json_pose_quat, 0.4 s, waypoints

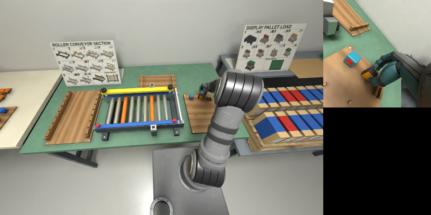R 510 -156 871, -1 1 -100, 100 -1 -1, 30, tips 13 18 104, 20 60 105, 5 61 105. Base. Camera 11 153 1466, 57 -4 -82, -7 -100 0
{"arm": {"position": [0.510, -0.156, 0.871], "rotation": [0.004, -0.711, -0.703, 0.000], "gripper": 0.030, "thumb": [0.013, 0.018, 0.104], "index": [0.020, 0.060, 0.105], "middle": [0.005, 0.061, 0.105]}, "base": [0.000, 0.000, 0.000]}

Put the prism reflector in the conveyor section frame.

{"arm": {"position": [0.510, -0.155, 0.860], "gripper": 0.024, "thumb": [0.013, 0.021, 0.104], "index": [0.020, 0.059, 0.106], "middle": [0.006, 0.059, 0.105]}}
